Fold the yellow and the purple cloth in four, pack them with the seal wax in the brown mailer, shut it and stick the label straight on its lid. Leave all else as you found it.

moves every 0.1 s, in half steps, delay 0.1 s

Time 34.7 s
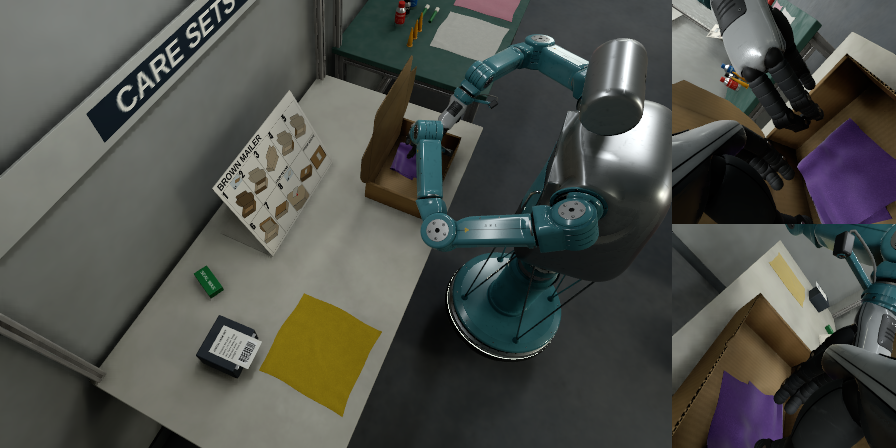C558 R584776506481597512431495428038t516520624i521573626m504573625e662739564 L559776490478597504489502401038t515480624i521427625m504427625e567751399

R506486502488568495500e492500496 L506486434505432488500
R506486502488568495500 L506484436505432488500
R506484502488568495500 L506482434505432488500
R508486502488568495500 L504486432503432488500
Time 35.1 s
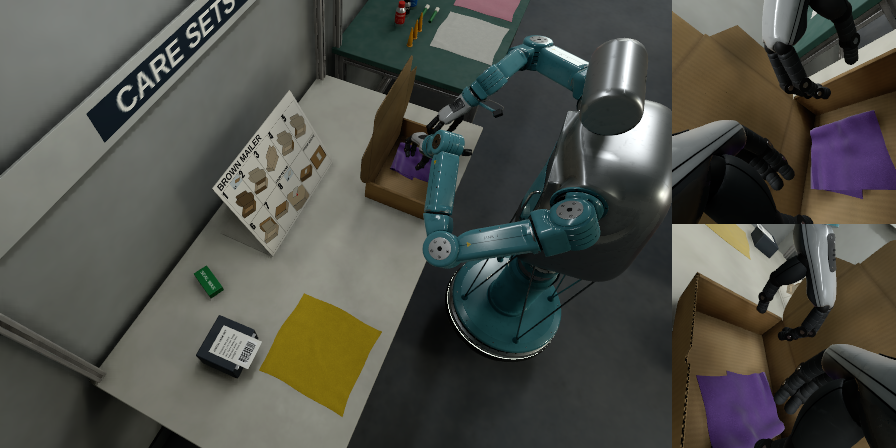C558 R585773506490599510405494470038t516520624i521573626m504573625e661740563 L561773476486599500538506408038t515480624i521427625m504427625e568755388

R508484500488568495500 L502486434503432488500
R506484500488568495500 L502486434503432488500e501504490
R506484502490568495500 L504486434503432488500e491484484
R506486502490562495500 L504488438503438488500e483466479
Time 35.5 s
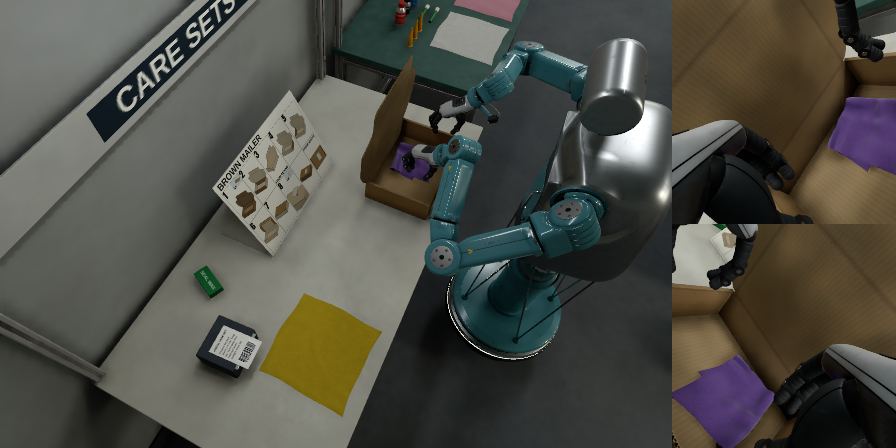C558 R587769506498600504402497520038t516520624i521573626m504574625e654742559 L562769462495600499578504437038t515480624i521427625m504427625e570757384

R504490502494540496500 L504492460502460492500e485472487
Le494488498
hold
hold
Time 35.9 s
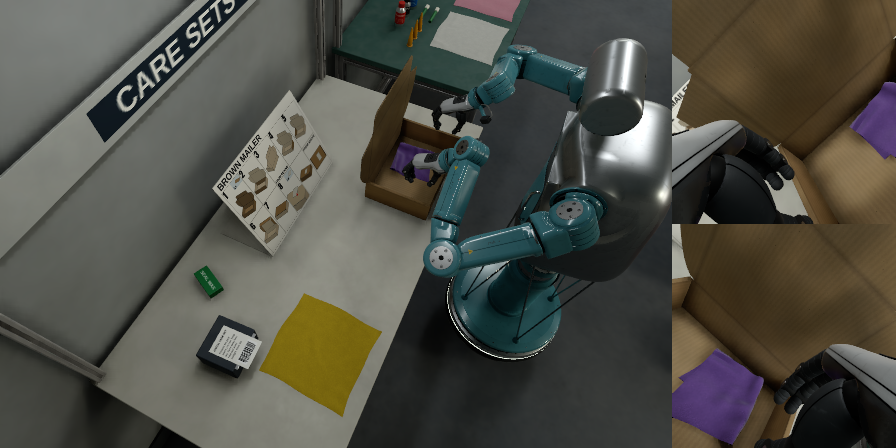C558 R588768506500600500410500543038t516520624i521573626m504573625e647742556 L562768455499600500591501458038t515480624i521427625m504427625e567753381

B500501500
B500504500
B500509500
B501516500
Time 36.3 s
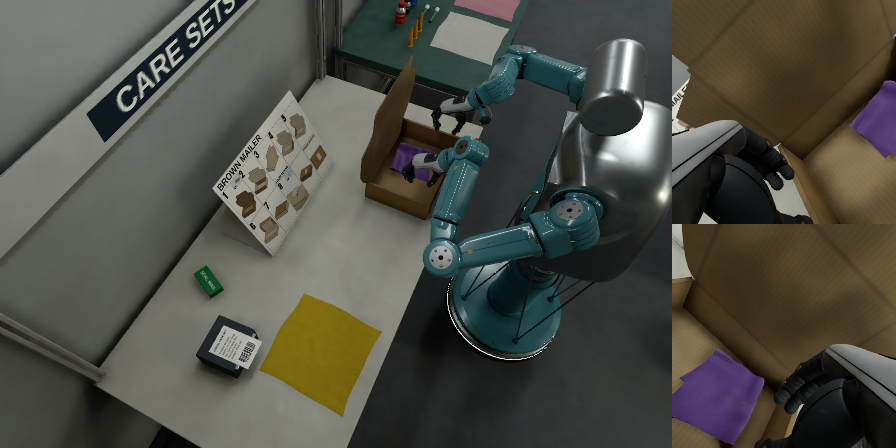C558 R587768505500600500410500543038t516520624i521573626m504573625e647742555 L562768454499600500590500457038t515480624i521427625m504427625e567753380

B501524500
B501530501
B501536501
L500500498 B502542501
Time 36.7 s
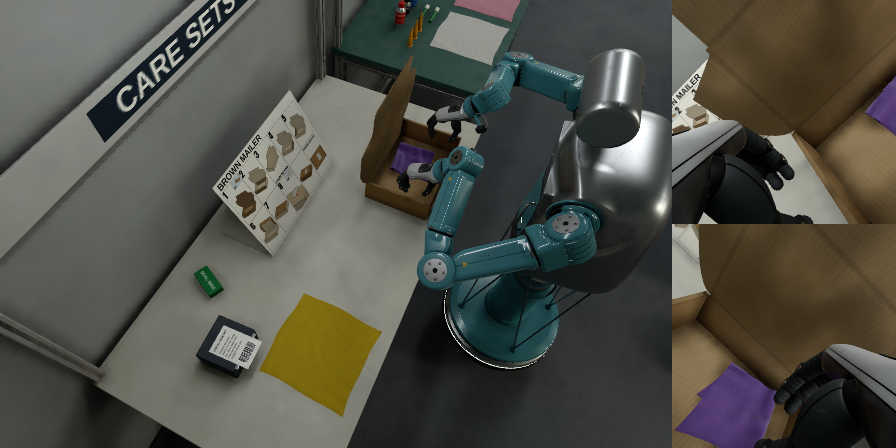C558 R582768495500600500410500543038t516520624i521573626m504573625e642742546 L557768444499600500591500457038t515480624i521427625m504427625e562753372

B502547500
B502552500
B502556501
B503560501
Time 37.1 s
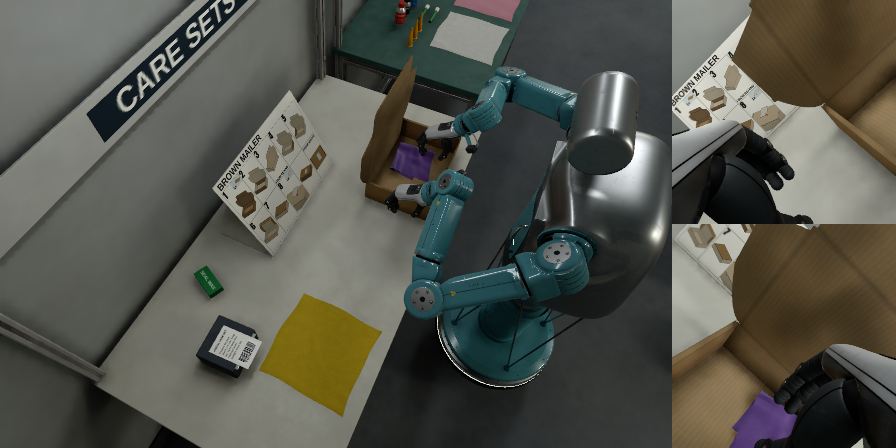C558 R572768476500600500409500542038t516520624i521573626m504573625e633742528 L547768425499600500591500457038t515480624i521427625m504427625e553753353

B503564501
B503567501
B502569501
B502570501
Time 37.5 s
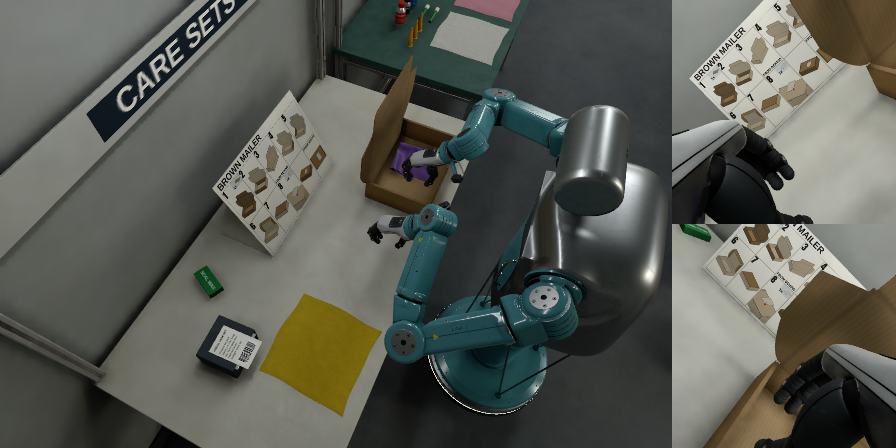C558 R558768450500600500409500542038t516520624i521573626m504573625e619742503 L533768399499600500591500458038t515480624i521427625m504427625e540753328

B503571501
B503572501
B503571501
B503570501
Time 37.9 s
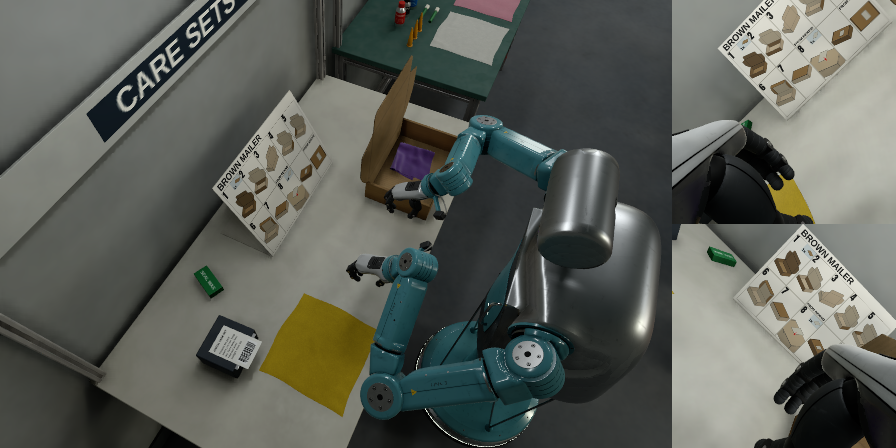C558 R544768422500600500409500542038t516520624i521573626m504574625e605742475 L519768370499600500591500458038t515480624i521427625m504427625e526753300

B503568501
B503566501
B502563501
B502560500
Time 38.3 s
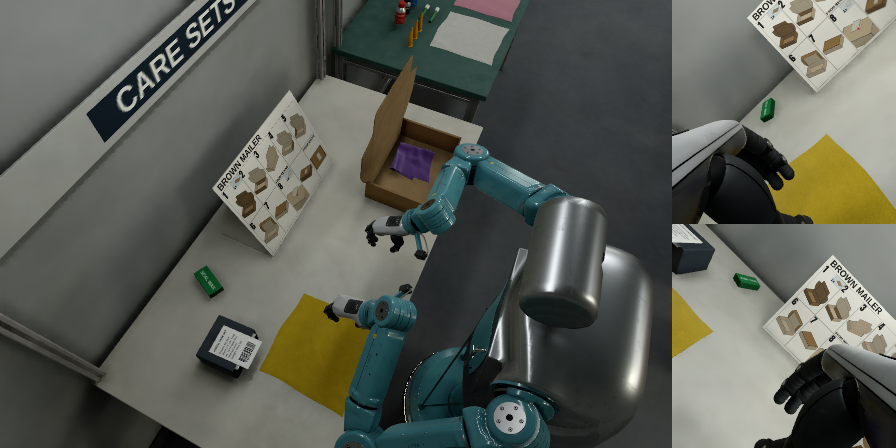C558 R530768395500600500409500542038t516520624i521573626m504573625e590742448 L505768343499600500591500458038t515480624i521427625m504427625e513753273

B502556500
B502551501
B502545501
B502540501
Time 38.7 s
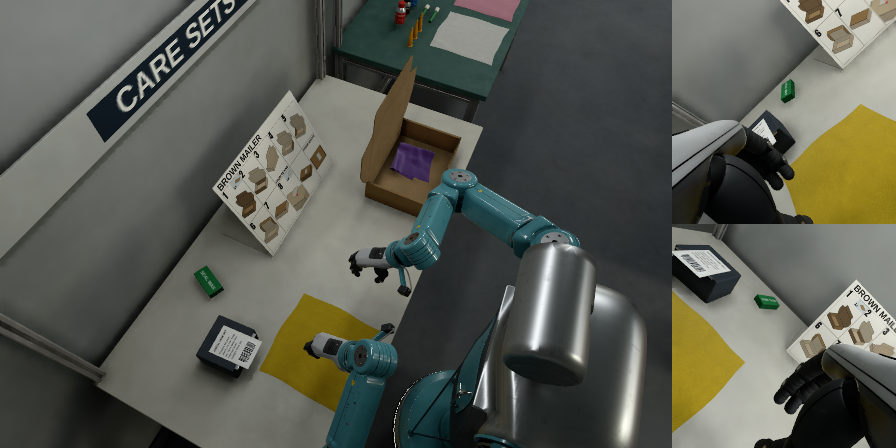C558 R519768373500600500409500541038t516520624i521573626m504574625e579742426 L494768322499600500591500459038t515480624i521427625m504427625e501753250

B501534500
B501528500
B501521500
B501515500
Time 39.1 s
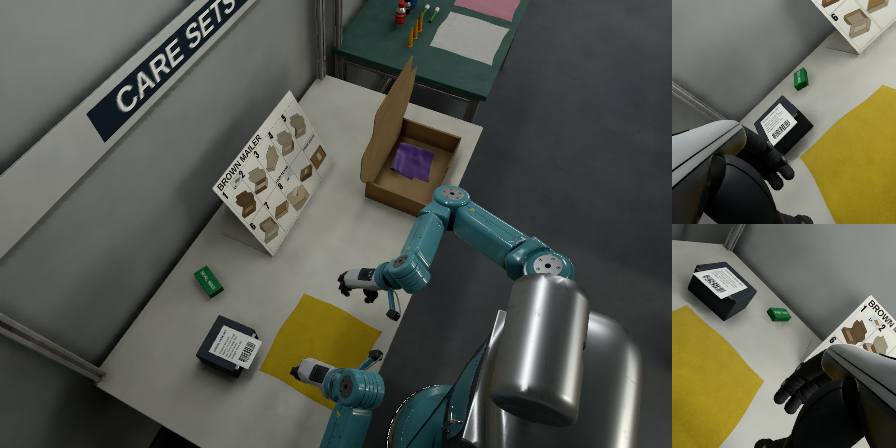C558 R513768361500600500409500541038t516520624i521573626m504573625e572742412 L488768309499600500591500459038t515480624i521427625m504427625e495753236

B500508500
hold
hold
hold
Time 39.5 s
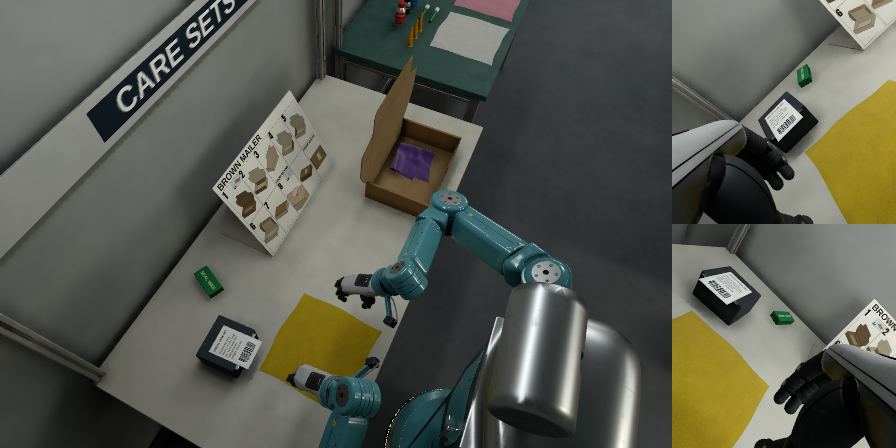C558 R511768358500600500409500541038t516520624i521573626m504574625e570742408 L487768306499600500591500459038t515480624i521427625m504427625e493753232

hold
hold
hold
R484540503500502500500t500499500i500501500m500501500 L489540519500502500500t500501500i500499500m500499500e500496492
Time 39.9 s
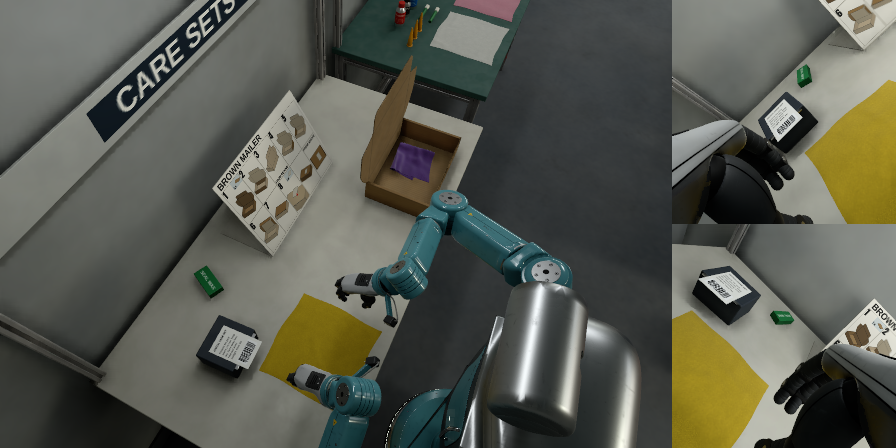C558 R511768358500600500409500541038t516520624i521573626m504574625e570742409 L487768307499600500591500459038t515480624i521427625m504427625e493753233

R466580506500506500500 L476580535500504500500e506508494
R460598508500506500500 L470600542500506500500e512526501
R462596508500506500500 L472598542500506500500e516534507
R470590506 L476590535500504500500e521538509
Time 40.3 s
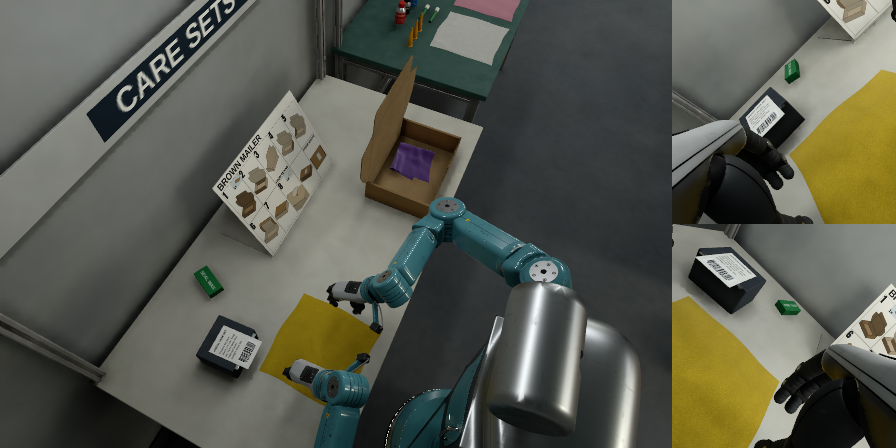C558 R505784360501600500411501545040t515519624i521574626m504574625e571748407 L482784314500600499590500456040t515481624i521426625m504426625e494755232

R476582503500502502500 L482582527e524538507
R486574501500502502500 L489574515502502500500
R492562498 L494562506
R498538498 L500536500
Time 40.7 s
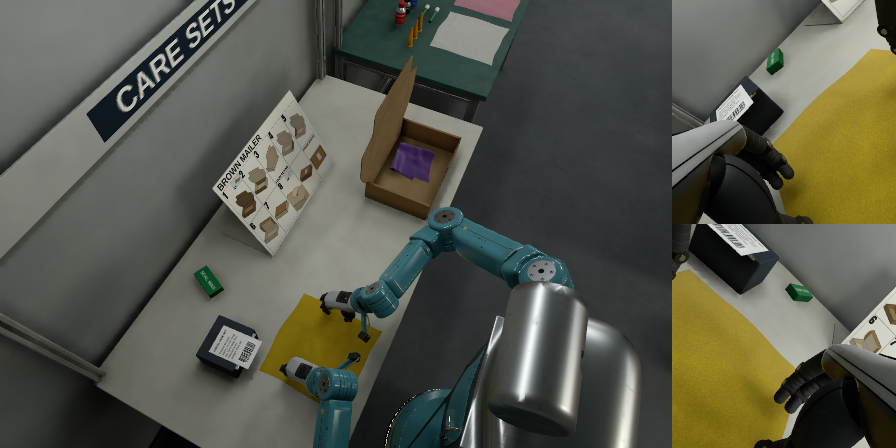C558 R501800360501600500411501546040t515519624i521574626m504574625e573755404 L479800318500600499589499454040t515481624i521426625m504426625e498762234

L500512500
hold
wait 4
R500500502
L500500502
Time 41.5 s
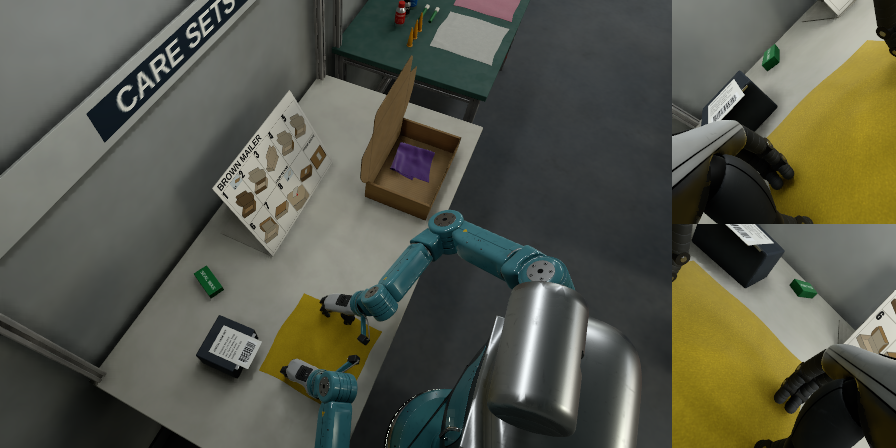C558 R501803360500600500411500546040t515519624i521574626m504574625e573757403 L479803318500600500589500454040t515481624i521426625m504426625e499764233

hold
hold
hold
R500502500
R500504500 L500504500
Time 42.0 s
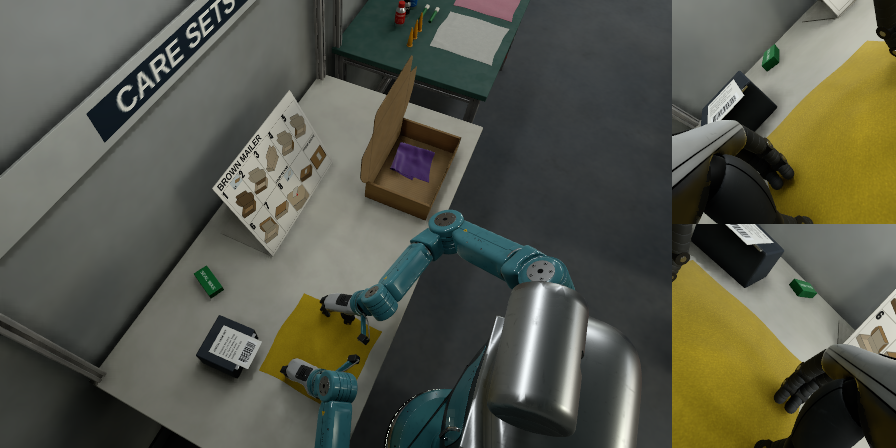C558 R501803360500600500411500546040t515519624i521574626m504574625e574757403 L479803319500600500589500454040t515481624i521426625m504426625e499764234

R500506500 L500506500
R500508500 L500508500
R500508500 L500506500
R500506500 L500506500
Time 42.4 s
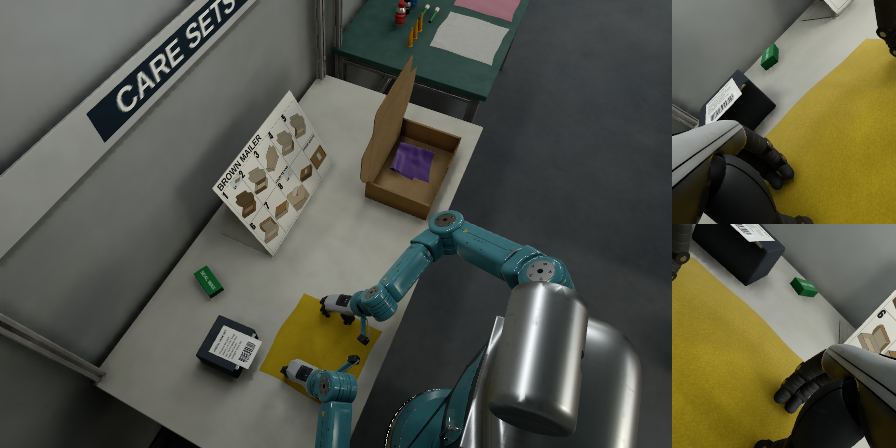C558 R501805360500600500411500546040t515519624i521574626m504574625e574757403 L479804319500600500589500454040t515481624i521426625m504426625e500764234

R500508498 L500508500
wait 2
Lt501500500
Rt500501501
Rt500505500i500495500m500495500 Lt501495500i500504500m500504500
hold
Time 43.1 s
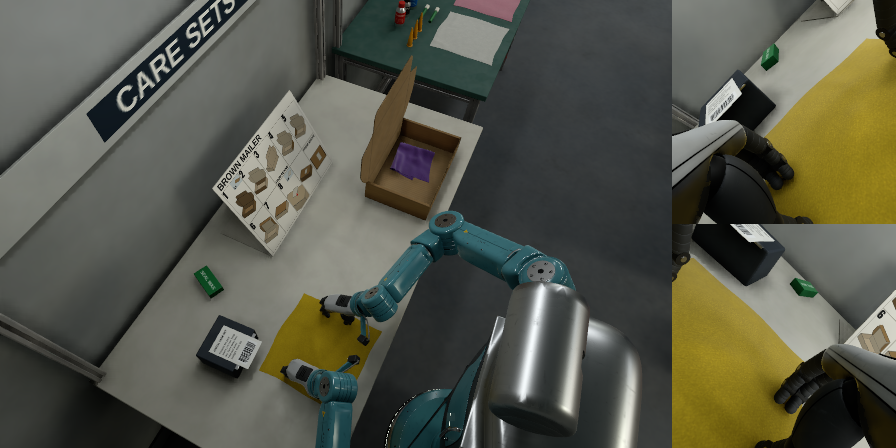C558 R500805360500600500411500546040t515519624i521574625m504574625e574758402 L479804319500600500589500454040t515481624i521426625m504426625e500764234

Rt501505500i500495500m500495500 Li500505500m500504500
R500506502t501505500i500495500m500495500 Lt500495500i500504500m500504500
Ri500495500m500495500 L500506498i500504500m500504500
Rt500504500i500495500m500495500 Lt500495500i500504500m500504500
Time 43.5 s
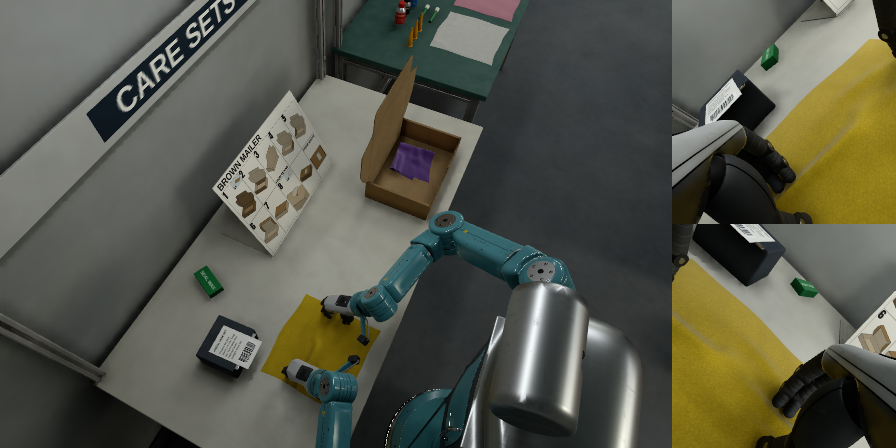C558 R500805360500600500411500546028t515524624i521568626m504567625e574758402 L479804319500600500589500454030t515477624i521431625m504431625e500764234

Rt500505500i500494500m500495500 Lt500495500i500505500m500504500
R502508500i500495500m500495500 Lt500495500m500504500
Rt500505500i500494500m500495500 L500508500t500495500i500505500m500504500
Rt500505500i500494500m500495500 Lt500495500i500505500m500504500
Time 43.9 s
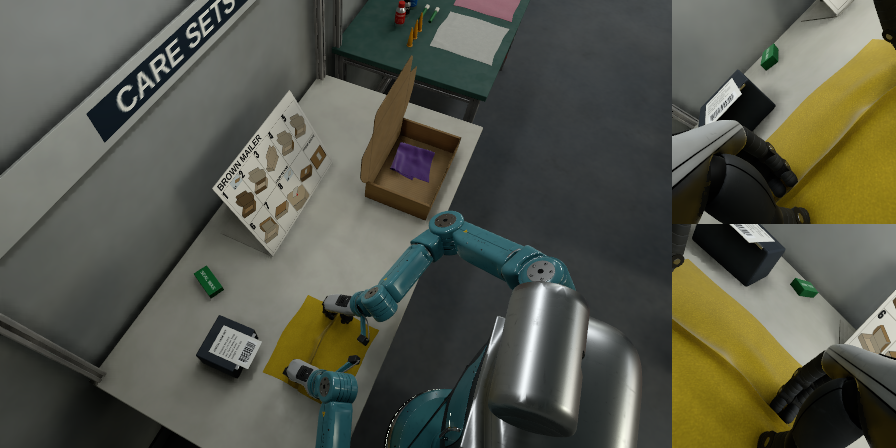C558 R500805360500600500411500546018t515528624i521561626m504561625e574758402 L479804319500600500589500454020t515472625i521436625m504436625e500764234

Rt500505500i500494500m500495500 Lt501495500i500505500m500504500
R500508502t500505500i500494500m500495500 L498508498t501494500i500505500m500504500
Rt500505500i500494500m500495500 Lt501494500i500505500m500504500
Rt500506500i500494499m500495500 Lt501494499i500505500m500504500
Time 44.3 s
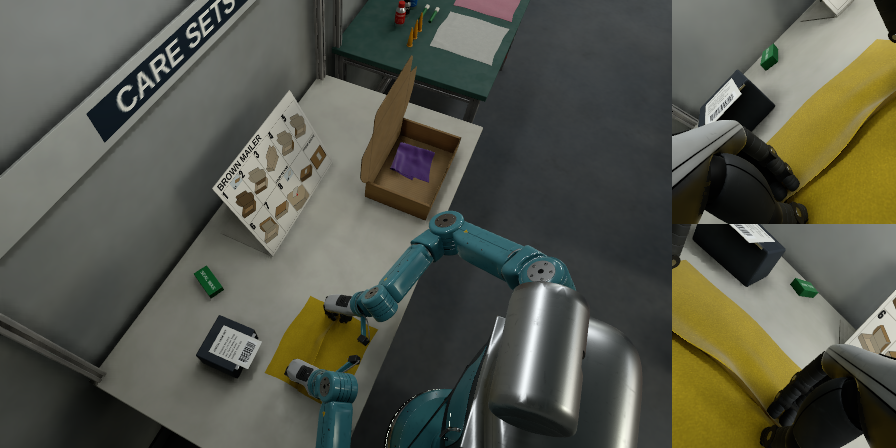C558 R500805360500600500411500546007t515533625i521554626m504555625e574758402 L479804319500600500589500454010t515468625i521442625m504441625e500764234

Rt500506500i500493498m500495500 Lt500494499i500505500m500504500
Rm500495500 L498506500t500494500i500505500m500504501
Rt500504499i500497499 Li500506499m500505500
R502508502t502516495i499491497m501495497 Lt500494500i500506499m500505500
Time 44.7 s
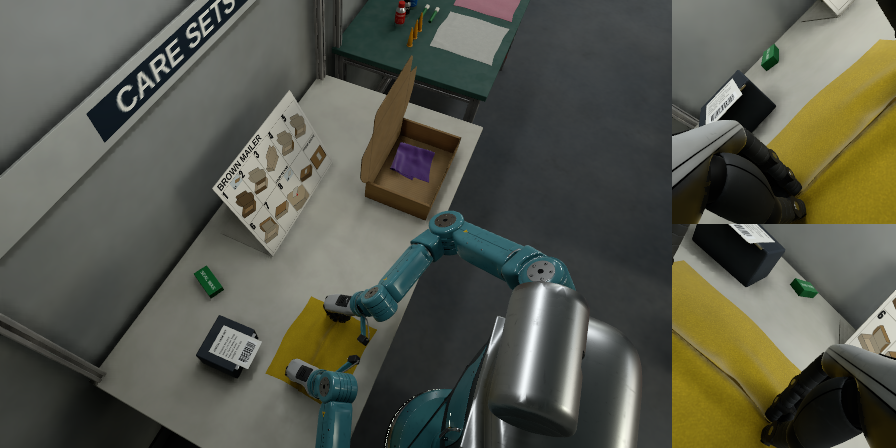C558 R500804360500600500411500546001t515534626i521550625m504551626e574757402 L479804319500600500589500454002t515464625i521447626m504446626e500764234

Rt503528489i498483493m501491495 Lt500497499i500502499m500506499
Rt505536483i497478489m501489493 Lm500506499
Lt501483494i499510496m501505497
Lt503471489i498518493m501508495
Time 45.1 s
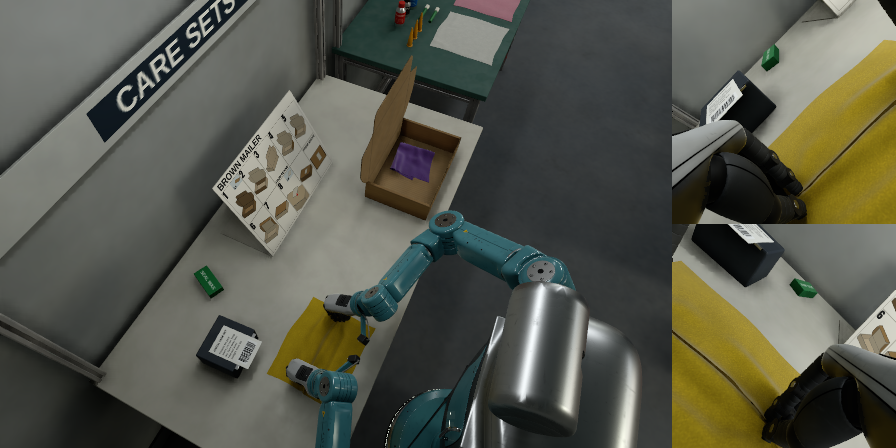C558 R500804360500600500411500546000t515537625i522549625m505549625e574757403 L479804319500600500589501454000t515464625i522447626m504450626e500764234

R502508500 Lt504463482i497524488m501510493
hold
hold
hold
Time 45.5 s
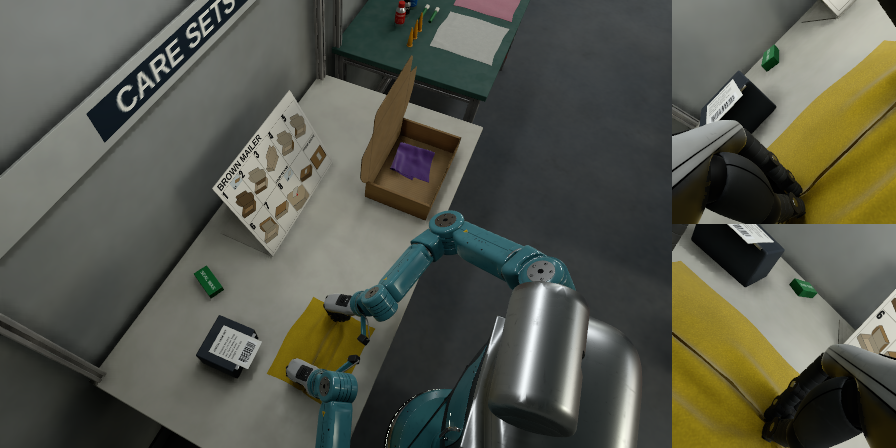C558 R500804360500600500411500546000t516537625i522549625m505549625e574757403 L479804319500600500589501454000t515462625i521449626m504450625e500764234

hold
R508474496500500498500 L508474494
R518442491 L515440487498500498500
R523422485t504534484i496478489 L521422485
R533424478500500498500m500490495 L529426480
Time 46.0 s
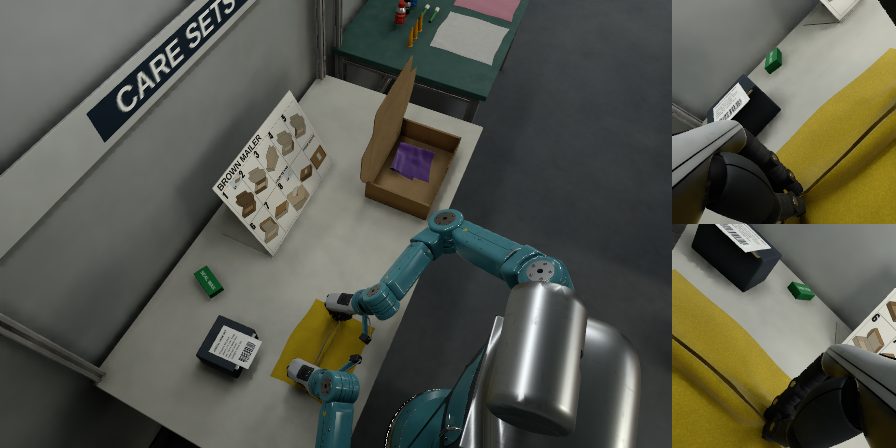C558 R502798359500600500411500546000t515537625i522549625m505549625e573756403 L480798318500600500589500454000t516462625i521448626m504451624e499763233

R539430478e482476503 L537432478
R545438477e484478503 L545438475e486480501
R553446475e486476503 L555444473
R560450471e480464503 L560448471e486476507
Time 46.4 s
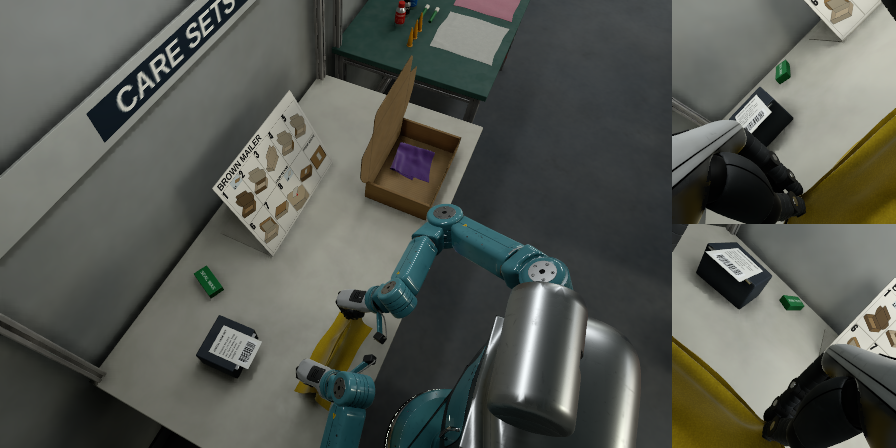C558 R510783355501600500412501547000t515538625i522548625m507548625e570751404 L488783313500600500589500454000t516462625i521448626m504451624e496759233

R568462468e476456503 L568458468e482468507
R566474468e476458501 L566470468e480462507
R543486482e484472499 L543484480e488474505
R516496493 L516496493
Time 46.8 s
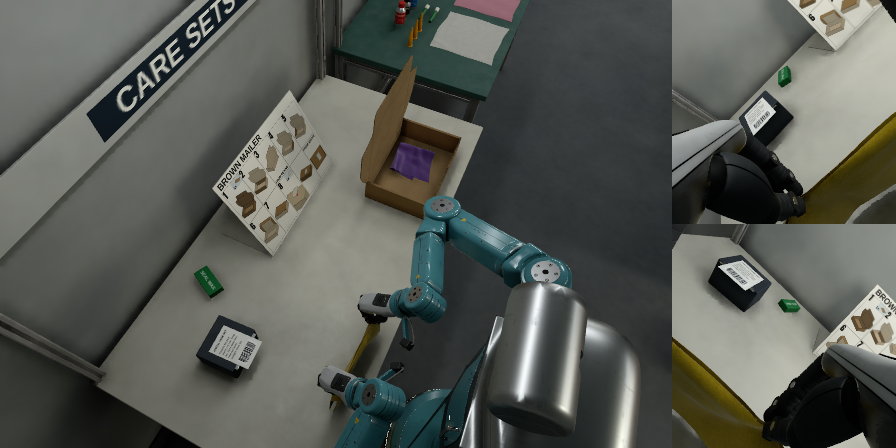C558 R524775348500600500411500546000t516538625i522548625m507548625e566744405 L502774307500600500589500454000t516462625i521448626m504451624e493753234

R502500500 L502502500
hold
hold
hold
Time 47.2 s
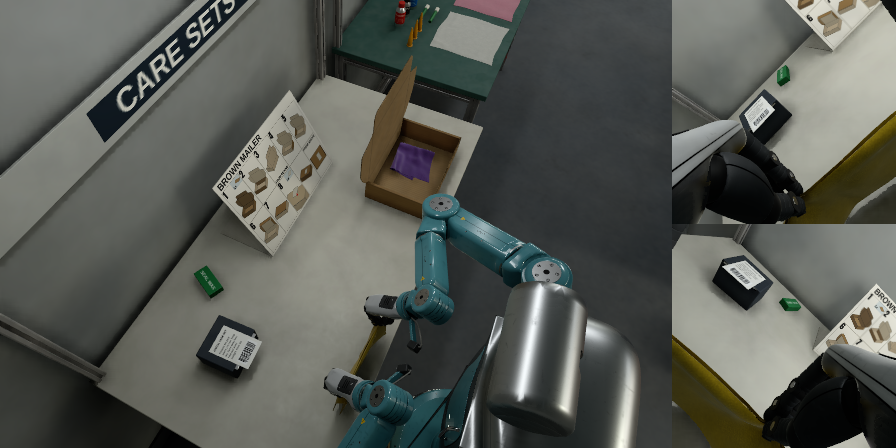C558 R526774347501600500411501546000t516538625i522548625m507548625e566742405 L504774306500600499589499454000t516462625i521448626m504451624e492752234

R467518516e505474512 L469518516e491480488
R436534530e507456520 L440536531e491478482
R424540538e509470516 L424544538e499492488
R428540536500500500500e508496506 L426544538e504504496
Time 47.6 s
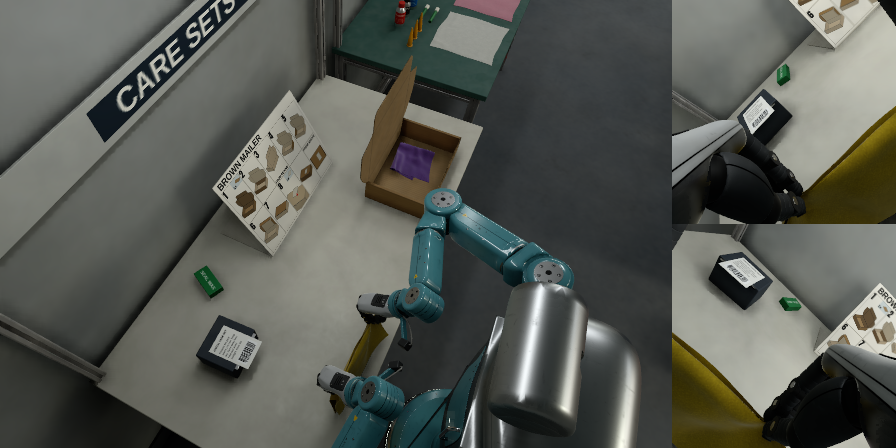C558 R519778350501600501412501547000t515538625i522548625m507548625e566738407 L498777309500600499589499454000t516462625i521448626m504451624e491749233

R436548534e504512500 L432548534e504510500
R442558529e504530494 L438554530e506516504
R445564527 L441562527e512528507
R447564525 L445564527
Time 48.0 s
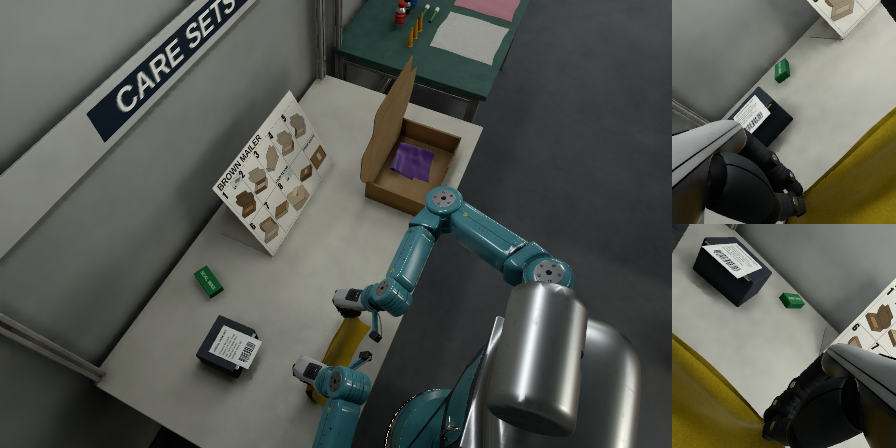C558 R505788357502600501412502547000t515538625i522548625m507548625e567739408 L483787316501600499589499454000t516462625i521448626m504451624e492751233

R451558525 L449558525
R453552525 L451552525
R455540523 L453542523
R459528520 L461532520
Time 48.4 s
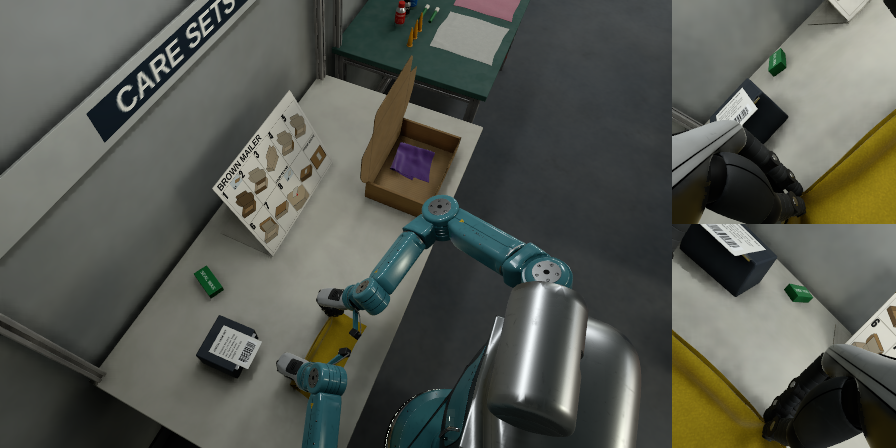C558 R495800363502600500412502547000t515538625i522548625m507548625e567744405 L472799321501600499589499454000t516462625i521448626m504451624e494755237

R473514514 L477518513
hold
L498502500
hold
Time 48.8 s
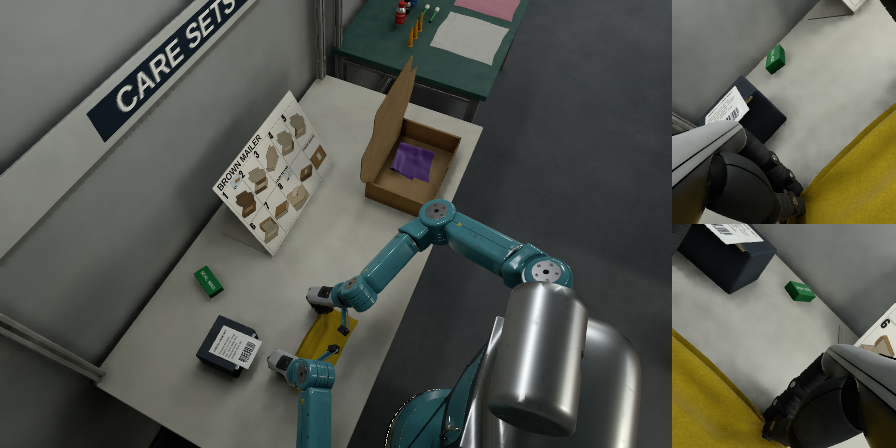C558 R489803366502600500412501547000t515538625i522549625m507548625e565745403 L467803324501600499589499454000t516462625i521448626m504451624e494756239

Ri496479489 Lt504465483i497523489m501508496
R500502502t502520491i498491496m498499498 L498498500t502478491i499511495m501499499
R498498502500502502500t500495499i500514501m497519502 L498494500500500502500t500505498i500485501m500484501
R498488502t500475500i501530500m498527501 L498486500t499524500i500472500m500472502
